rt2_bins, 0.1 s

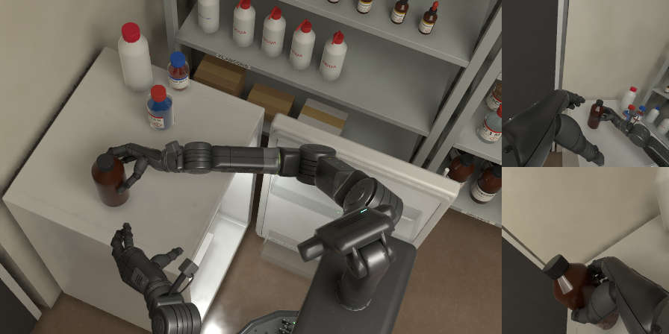R 635 -151 954, 47 82 -32, 87 -50 0, 73, tips 13 3 125, 21 90 125, 3 92 125, -13 90 122, -27 87 109. L 412 31 1169, 17 -76 -62, -98 -7 -19, 96, tips 15 12 123, 21 -106 124, 4 -106 125, -13 -107 122, -28 -104 102. Camera 89 436 2445, 14 -45 -88, -92 -39 5

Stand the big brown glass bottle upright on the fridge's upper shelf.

0 128 128 132 128 128 128 101 128 128 128 128 128 128 128 128 128 128 128 128 128 128 128 128 128 128 128 128 128 0 128 128 128 128 128 128 128 128 128 128 128 128 128 128 128
